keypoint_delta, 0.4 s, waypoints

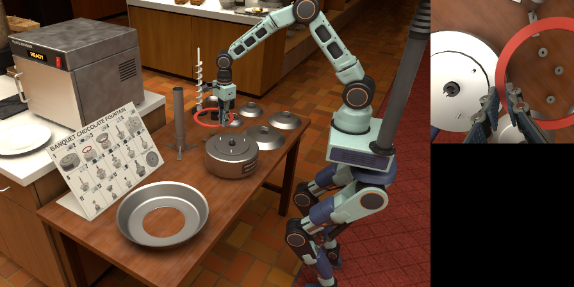R 44 757 1346, 0 100 0, -51 0 86, 13. Base. Camera 923, 1 54 84, 100 -1 0

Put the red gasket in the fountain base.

R565495369497500505503501495 B500500500
